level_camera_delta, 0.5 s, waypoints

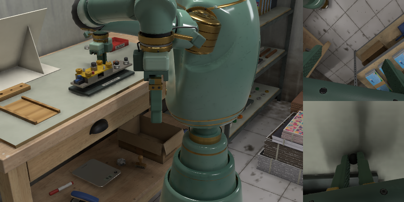R -218 611 1608, 0 100 0, 44 0 90, 15. L 7 362 740, 0 100 0, -2 0 -100, 110. Base. Camera 638, 0 43 90, 100 1 0

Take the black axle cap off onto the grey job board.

R500500500500500500512 L500500500 B500500500
